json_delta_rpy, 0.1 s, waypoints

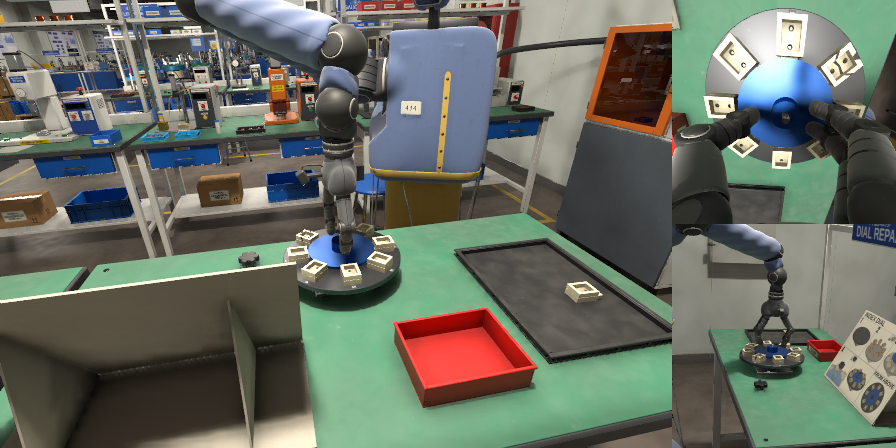R 710 -154 105, 0 0 -100, -91 -42 0, 63, tips 0 -44 177, 15 42 178, -15 42 178. Camera 1352 16 473, -86 -24 -46, -25 97 -4

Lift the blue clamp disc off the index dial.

{"arm": {"position": {"x": -0.1, "y": -0.7, "z": -11.3}, "rotation": {"roll": 0.0, "pitch": 0.1, "yaw": 0.2}, "thumb": {"thumb_x": 0.0, "thumb_y": -0.3, "thumb_z": 0.0}, "index": {"index_x": 0.0, "index_y": 0.3, "index_z": 0.0}, "middle": {"middle_x": 0.0, "middle_y": 0.2, "middle_z": 0.0}}}
